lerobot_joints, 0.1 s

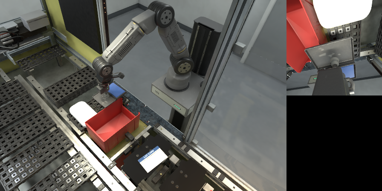R joints 35 23 23 104 -11 56 -9, 502 -133 134, 0 0 -100, 1 -100 0, 0. Torso joints 590. Base. Camera 887 472 922, -50 -45 -74, -70 71 4
{"j1.pos": 35.5, "j2.pos": 22.7, "j3.pos": 22.7, "j4.pos": 103.5, "j5.pos": -10.6, "j6.pos": 55.6, "j7.pos": -8.7, "grip.pos": 0, "t1.pos": 589.9, "forward.pos": 0.0, "left.pos": 0.0, "turn_left.pos": 0.0}

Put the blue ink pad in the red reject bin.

{"j1.pos": 31.8, "j2.pos": 23.8, "j3.pos": 23.1, "j4.pos": 102.0, "j5.pos": -11.1, "j6.pos": 56.1, "j7.pos": -4.7, "grip.pos": 0, "t1.pos": 589.9, "forward.pos": 0.0, "left.pos": 0.0, "turn_left.pos": 0.0}
